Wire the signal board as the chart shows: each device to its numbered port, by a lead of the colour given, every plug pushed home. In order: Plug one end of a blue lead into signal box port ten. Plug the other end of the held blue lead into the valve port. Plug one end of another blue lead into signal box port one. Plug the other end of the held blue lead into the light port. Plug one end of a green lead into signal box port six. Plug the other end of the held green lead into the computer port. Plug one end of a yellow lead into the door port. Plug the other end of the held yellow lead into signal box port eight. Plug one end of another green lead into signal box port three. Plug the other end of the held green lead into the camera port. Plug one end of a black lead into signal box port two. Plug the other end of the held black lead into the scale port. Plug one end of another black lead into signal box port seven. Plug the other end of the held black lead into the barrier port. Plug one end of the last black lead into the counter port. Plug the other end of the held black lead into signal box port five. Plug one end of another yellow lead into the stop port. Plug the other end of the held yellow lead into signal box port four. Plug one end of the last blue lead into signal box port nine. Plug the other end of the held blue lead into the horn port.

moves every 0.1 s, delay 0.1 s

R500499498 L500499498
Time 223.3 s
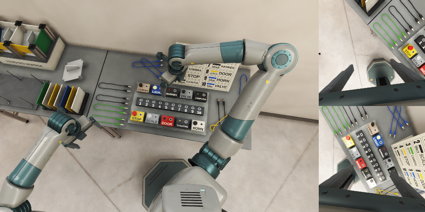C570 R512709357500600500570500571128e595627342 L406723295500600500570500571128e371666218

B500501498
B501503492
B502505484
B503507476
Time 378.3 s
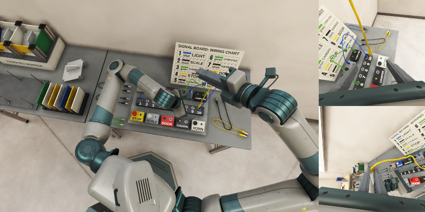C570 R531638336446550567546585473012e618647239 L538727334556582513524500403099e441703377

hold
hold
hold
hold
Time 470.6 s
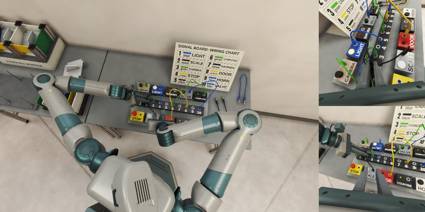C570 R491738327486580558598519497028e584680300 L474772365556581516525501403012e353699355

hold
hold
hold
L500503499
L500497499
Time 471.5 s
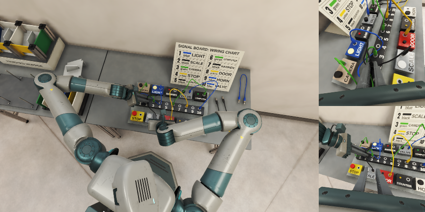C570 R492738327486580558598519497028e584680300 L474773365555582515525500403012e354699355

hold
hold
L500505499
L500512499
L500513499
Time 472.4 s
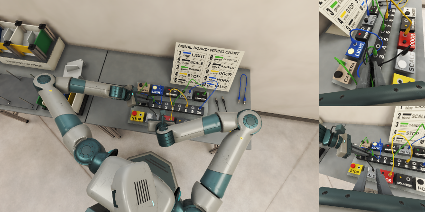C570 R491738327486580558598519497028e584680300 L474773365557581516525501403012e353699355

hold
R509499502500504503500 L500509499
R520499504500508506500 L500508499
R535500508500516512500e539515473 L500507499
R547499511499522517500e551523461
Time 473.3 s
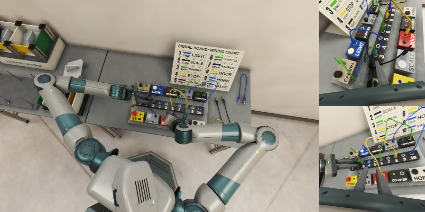C570 R512738332485577562582545464028e604690285 L474773365556582515525501403023e353699355

R566500514499534529500 L496492497
R566500514499534529500 L491484496
R566501514499533530500 L483473495
R566500514499533530500e526525435 L477461494
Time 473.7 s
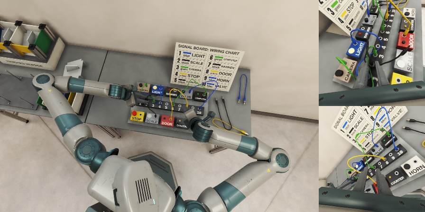C570 R534738337486573566544565438028e619702263 L472771365555582515526500403023e352699354

R566500513499533531500e521521438 L474451496500496500500
R566500513499533531500e518518441 L475445501500492500500
R566501514499532532500 L481443510500488501500
R566501515499531532500 L487443521500486501500
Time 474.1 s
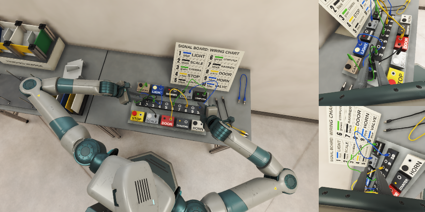C570 R555738342486570570495570429028e626709243 L464755365555582518531500405023e344694346

R566504515499531533500 L493444528500485501500
R565508515499531533500 L496445533500485500500
R562516514499530533500 L497447533500486500500e511483510
R559524513499530534500 L498450531500487500500e512482511
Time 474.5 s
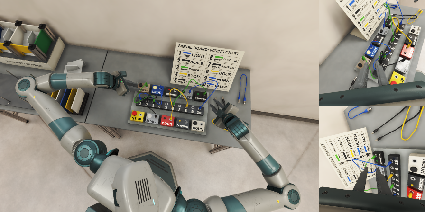C570 R576740347486566574447558438028e629714229 L462738374551582526546500411023e343690345

R553534511500529534500 L498458526500489500500e511484510
R548541510500529534500 L499468520500492500500
R542548509499528534500 L499480512
R539552508499526533500e492529486
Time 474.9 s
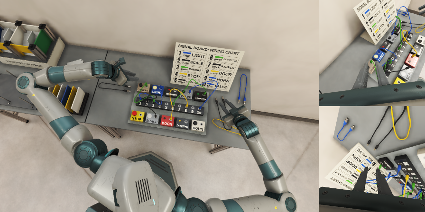C570 R593751351486561578413530461028e628722220 L461725382547582532556500417023e346685348

R536553508500521527500 L499496501501499500500
R533551507500515518500 L500499499
R528543505500508510500
R521532504500504504500
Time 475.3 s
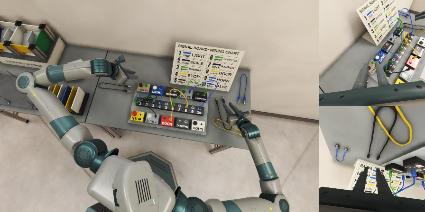C570 R604768354486558580402502482028e626731216 L461723383547582533557500418023e347684349

R513519502
R506509501
hold
hold
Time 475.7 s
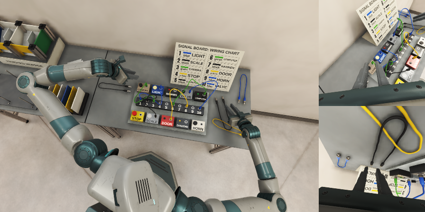C570 R609775355486558581401500484028e624734216 L461723383547582533557500418023e347684349

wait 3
R499499499 L499499499
hold
L499500499
hold
hold
R498502508
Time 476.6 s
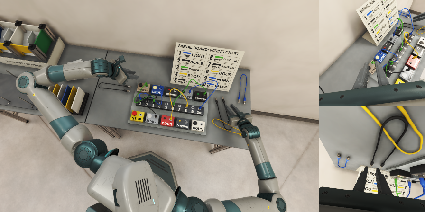C570 R609775355487558581401500484028e624734216 L461723383547582533557500418023e347684349

R497507518
R495514533500501500500
R494520542500502500500 L499499500
R494524536
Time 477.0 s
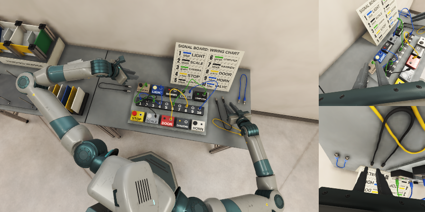C570 R608777360487558581401500484028e623736221 L461723383547582533557501418023e347684349

R496525523
R499520509
R500514501
hold
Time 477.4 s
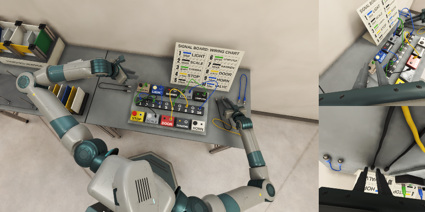C570 R607785370488558581401500485028e619742230 L461724384547582533557500418023e347684348

hold
hold
R500501499500500500472
hold
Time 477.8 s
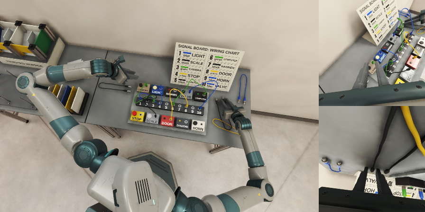C570 R607786370488557581401500485027e619742230 L461723383547582533557500418023e347684348

hold
hold
hold
hold
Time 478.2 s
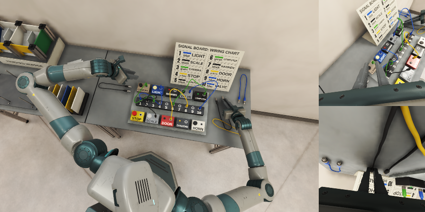C570 R607786370488557581401500485012e619742230 L461723383547582533557500418023e347684348

R500495499
R500488499e504492502
R499474497
R499462494
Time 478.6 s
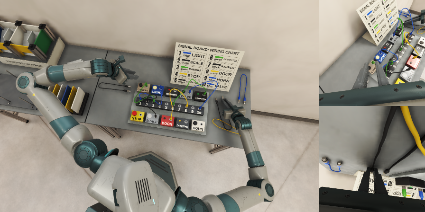C570 R607785370488557581401500485012e619742230 L461724383547582533557500418023e347684348

R496453487500498499500
R495448478499496498500
R492445469499494497500
R490445462498492496500
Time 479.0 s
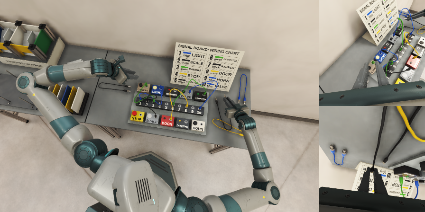C570 R606772367488558581401501484012e623736228 L461723383547582533557500418023e347684348

R488445457498490496500
R487446455498489495500
R487445454498489495500
R487445455498489494500e510464471 L501499498500500500540
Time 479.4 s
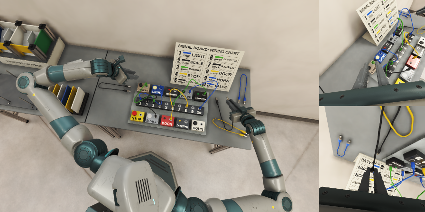C570 R603755354483560578403505475012e627725218 L461723383547582533557500418023e347684348

R488445456498489494500e508466474 L508500494500501500540
R488446458499489494500e506467476 L517500488500502500540
R489446463499489494500e505470481 L531501479500504500536
R490446470499489493500 L543501472500506500500
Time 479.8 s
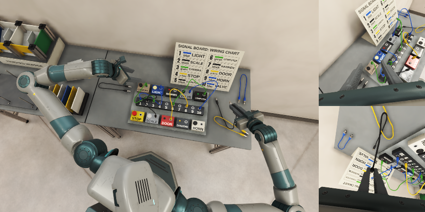C570 R599737340479563575407512464012e630714209 L463724382547582532556500417068e348684350

R491446478499489493500 L553502465500507500500e547484534
R492446486499490493500 L558502462500508500500e556481536
R493445491500490493500 L561502460500509500500e562481536
R494445494500490492500 L562502458500509500500e568480534
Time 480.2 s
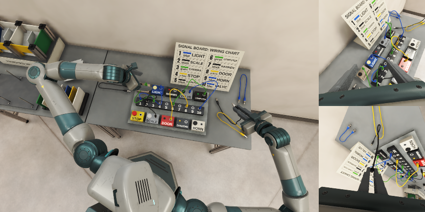C570 R596720332476565572413518454012e631706206 L478724372549582529551501414100e361679360

R494445495500490492500 L562502458499509500500
R494445495500490492500 L562502458500509500500
R494445495500491492500 L562502458500509499500
R494446495501491492500 L562502458500510499500e577490519
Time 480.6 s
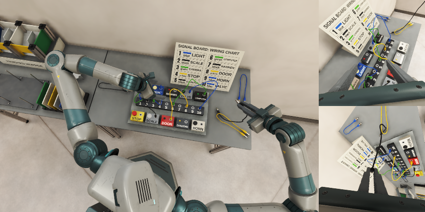C570 R595703331473567569421525445012e632699213 L499725360551583524542501409100e384673370

R494446495501491492500 L562502458500510499500e578491514
R495446496502491491500 L561502459500509499500e576492510
R495446496502491491500 L559502460500509499500e575495505
R495446496502491491500 L555502463500508499500e568497502
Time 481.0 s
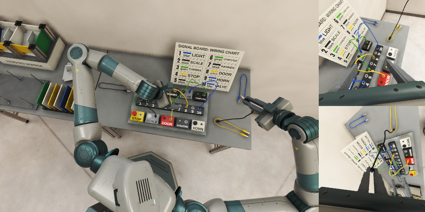C570 R594686330473569567429533437012e632691220 L519726346553582519532501405100e409669376

R494445495502491491500 L545501469500507499500e556499499
R494445495502491491500 L533501476e541501499
R494446496502491491500 L519500485e525502499
R494449496503491491500 L508499492500501499500e511502500
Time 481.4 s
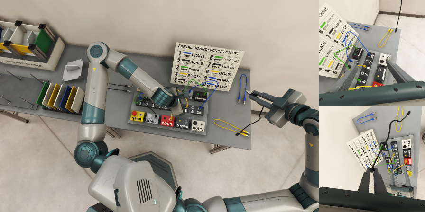C570 R593669328473570565440541431012e630681228 L535727336555582515525501403100e429668376

R495455497503493492500 Le503501500
R496461497503494493500
R497470497502496495500
R498478498501497497500
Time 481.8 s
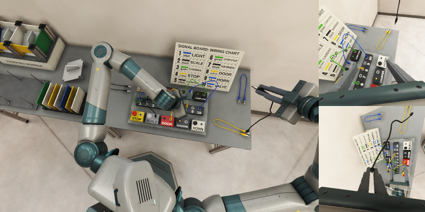C570 R592654327473571565450548428012e628672234 L538727334555582514524501403100e432668375

R498487498501498498500
hold
hold
hold
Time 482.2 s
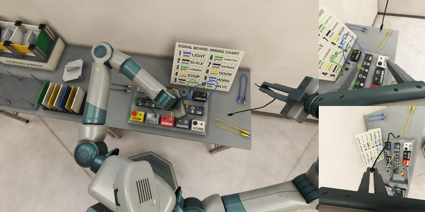C570 R592648327473571565454550427012e626668236 L538727334555582514524501403100e433667375

hold
hold
hold
R497498500 L498499500
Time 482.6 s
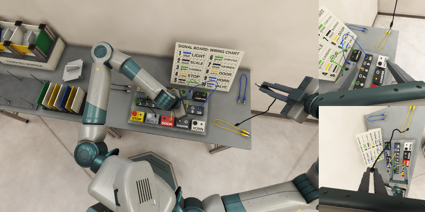C570 R592648327473571565454550427012e626668236 L538727334555582514524501403100e432667375

hold
L497499500
R497499500
hold
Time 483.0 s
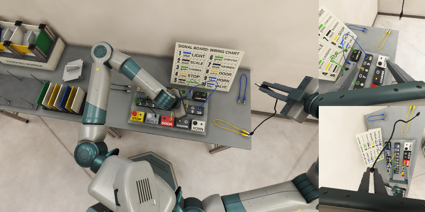C570 R591648327473571565454550427012e626668236 L538727334555582514524501403100e432667375

hold
hold
hold
hold
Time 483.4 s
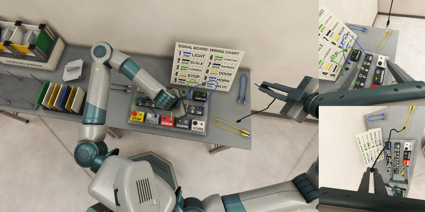C570 R591648327473571565454550427012e626668236 L537727334555582514524501403100e432668375

hold
hold
hold
hold
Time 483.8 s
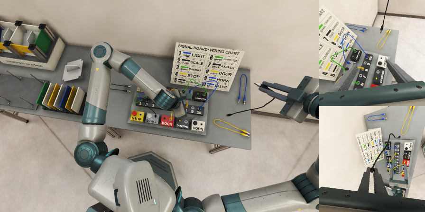C570 R591648327473571565454550427012e626668236 L537727334555582514524501403100e432668375

hold
hold
hold
hold
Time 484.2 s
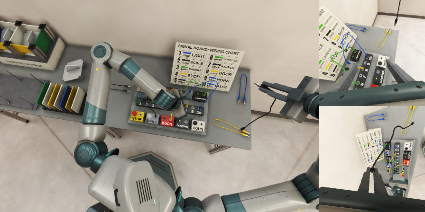C570 R591648327473571565454550427012e626668236 L537727334555582514524501403100e432667375

hold
hold
hold
hold
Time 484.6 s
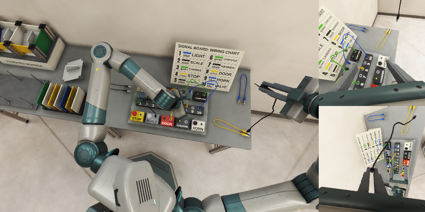C570 R591648327473571565454550427012e626668236 L537727334555582514524501403100e432667375

hold
hold
hold
hold
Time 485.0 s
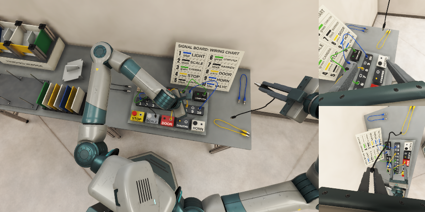C570 R591648327473571565454550427012e626668236 L537727334555582514524501403100e432667375

hold
hold
hold
hold
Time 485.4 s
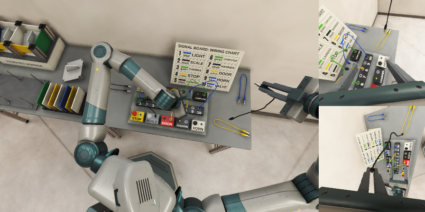C570 R591648327473571565454550427012e626668236 L537727334555582514524501403100e432668375

hold
hold
hold
hold
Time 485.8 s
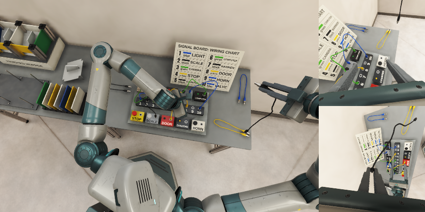C570 R591648327473571565454550427012e626668236 L537727334555582514524501403100e432667375

hold
hold
hold
hold
